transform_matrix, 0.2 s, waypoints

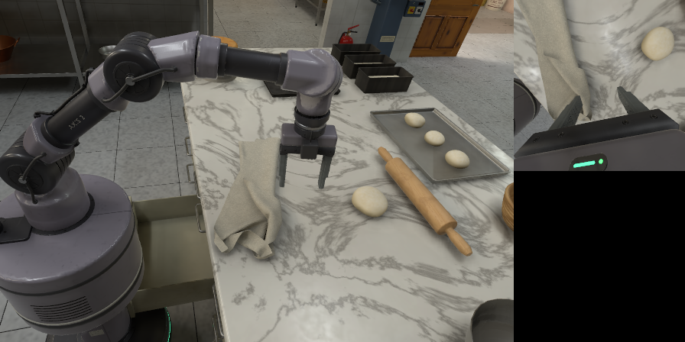R -114 -569 1021, -2 -7 -100, -28 -96 7, 79. Camera -628 -283 1533, 72 -24 -65, -25 -97 9
matrix: 0.959 -0.284 -0.016 -0.114 -0.285 -0.956 -0.068 -0.569 0.004 0.070 -0.998 1.021; gripper: 0.079

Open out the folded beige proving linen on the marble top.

matrix: 0.948 -0.318 -0.009 -0.119 -0.318 -0.948 -0.024 -0.539 -0.001 0.025 -1.000 0.988; gripper: 0.057
